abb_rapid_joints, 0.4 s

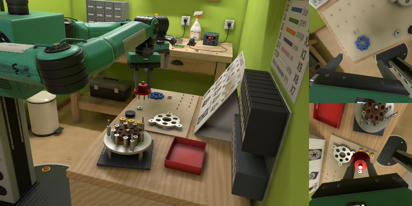R joints 95 21 -82 97 -84 99 -42, 555 -23 180, 0 0 -100, -88 -48 0, 35. L joints 86 60 -73 111 93 -103 11, 534 322 155, 0 0 -100, -64 -77 0, 110. Torso joints 532. Camera 766 -878 503, -17 90 -41, 98 21 6
T_ROB_R: MoveAbsJ [95.1,20.9,-81.7,97.1,-84.2,99.5,-41.6], vmax, fine, tool0;
T_ROB_R: g_MoveTo 35.0;
T_ROB_L: MoveAbsJ [85.6,59.9,-73.0,110.6,92.6,-103.2,10.8], vmax, fine, tool0;
T_ROB_L: g_MoveTo 110.0;
Set_torso [531.8];

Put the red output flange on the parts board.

T_ROB_R: MoveAbsJ [93.2,11.8,-84.2,91.3,-87.0,96.2,-38.9], vmax, fine, tool0;
T_ROB_R: g_MoveTo 29.5;
T_ROB_L: MoveAbsJ [85.7,59.9,-72.9,110.6,92.7,-103.3,10.8], vmax, fine, tool0;
Set_torso [531.0];
